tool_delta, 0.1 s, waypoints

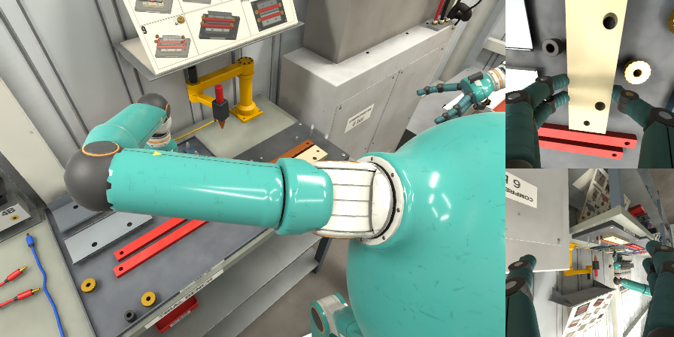R 526 532 728, -83 56 2, -2 0 -100, 126, tips 0 -75 146, 12 74 147, -12 74 147. L -240 641 530, -8 99 -7, 78 11 62, 46, tips 0 32 145, 12 -31 146, -12 -31 146. Base. Camera 683, 0 74 67, 100 0 0

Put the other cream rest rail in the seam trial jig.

R500500500500500500500t500500500i500500500m500500500 L492500491500500500486t500474491i500521494m500521494 B500500500
